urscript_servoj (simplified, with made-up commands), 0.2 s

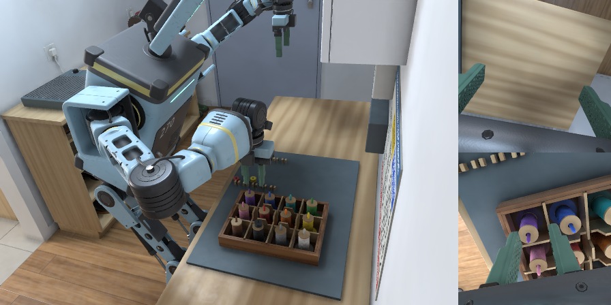R joints 114 43 -83 118 -89 96 -14, 433 -173 109, 1 -1 -100, 100 -2 1, 33. L joints 153 64 -94 109 -64 112 -130, 401 344 308, 0 0 -100, 0 100 0, 110. Torso joints 416. Base. Camera 700 -957 751, -33 77 -55, 94 33 -9
right: servoj([1.9978, 0.7573, -1.4532, 2.0681, -1.5471, 1.6752, -0.2410])
right: rq_move(180)
left: servoj([2.6641, 1.1241, -1.6383, 1.9083, -1.1168, 1.9563, -2.2772])
left: rq_move(0)
set_torso([0.416])
set_base([0.000, 0.000, 0.0000])

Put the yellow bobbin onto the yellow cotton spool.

right: servoj([2.0053, 0.6381, -1.4810, 2.0802, -1.5467, 1.6480, -0.1266])
